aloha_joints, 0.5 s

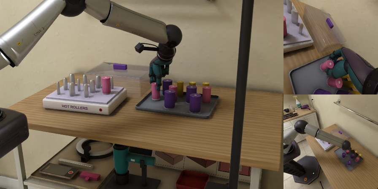R joints 38 57 -14 57 53 68 -98, 588 -357 61, 0 0 -100, 85 53 0, 23, tips 15 27 124, 23 67 126, 6 63 125, -10 42 57, -22 41 52. Torso joints 596. Base. Camera -653 -699 488, 90 29 -34, 30 -95 -2
[0.655, 0.992, -0.253, 0.993, 0.927, 1.186, -1.715, 0.24, 0.015, 0.027, 0.124, 0.023, 0.067, 0.126, 0.006, 0.063, 0.125, -0.010, 0.042, 0.057, -0.022, 0.041, 0.052, 0.596, 0.000, 0.000, 0.000]

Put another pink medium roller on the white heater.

[0.642, 0.851, -0.262, 0.974, 0.866, 1.322, -1.628, 0.08, 0.016, 0.044, 0.120, 0.022, 0.058, 0.123, 0.006, 0.056, 0.122, -0.010, 0.043, 0.056, -0.021, 0.041, 0.051, 0.596, 0.000, 0.000, 0.000]
